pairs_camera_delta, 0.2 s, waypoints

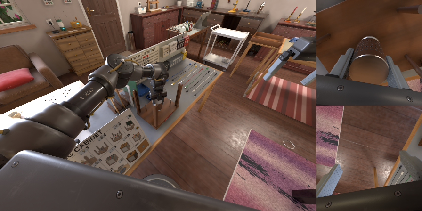R 450 -94 369, 0 64 77, -98 -16 13, 110. L -1 -16 799, 0 64 76, 96 -22 18, 56. Base. Head 12 50. Camera 1455, 0 -64 -77

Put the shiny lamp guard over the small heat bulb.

R: position x=+0 y=+0 z=+0 | L: position x=+0 y=+5 z=+11 rotation rx=+0.1 ry=+0.0 rz=+0.1 grip=-11 | base forward=+0 left=+0 turn_left=+0.0
